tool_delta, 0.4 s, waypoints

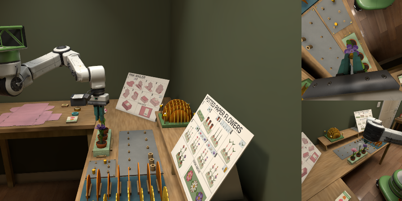R -262 471 1273, 0 100 0, -98 0 22, 13. Base. Camera 1445, 0 29 96, 100 1 0

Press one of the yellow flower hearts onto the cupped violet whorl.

R501500524501500499493 B500500500
